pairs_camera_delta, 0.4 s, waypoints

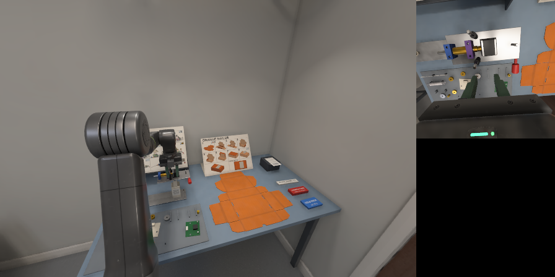R -194 199 763, 0 92 40, 97 -9 22, 38. Camera 707, 0 -92 -40

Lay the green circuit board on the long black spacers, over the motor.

position x=+86 y=+121 z=-56 rotation rx=+0.1 ry=+3.6 rz=+1.7
